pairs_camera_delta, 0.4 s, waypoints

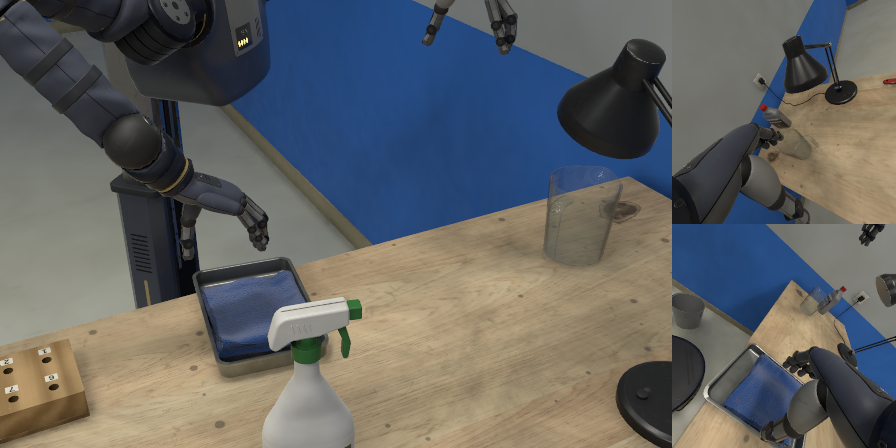R -170 30 1140, 2 86 52, 92 -21 32, 87, tips 15 -4 124, 21 98 126, 4 98 125, -13 99 122, -28 98 105. L 199 -279 1173, 0 86 51, -95 -16 27, 96, tips 15 12 123, 21 -106 124, 4 -106 125, -13 -107 122, -28 -104 102. Camera 1640, 0 -86 -51

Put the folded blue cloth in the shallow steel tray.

R: position x=-31 y=-7 z=-18 rotation rx=+0.1 ry=-0.1 rz=+0.1 grip=+1 thumb thumb_x=+0 thumb_y=+0 thumb_z=+0 index index_x=+0 index_y=+0 index_z=+0 middle middle_x=+0 middle_y=+0 middle_z=+0 ring ring_x=+0 ring_y=+0 ring_z=+0 little little_x=+0 little_y=+0 little_z=+0 | L: position x=-1 y=+0 z=-1 rotation rx=+0.0 ry=+0.0 rz=-0.1
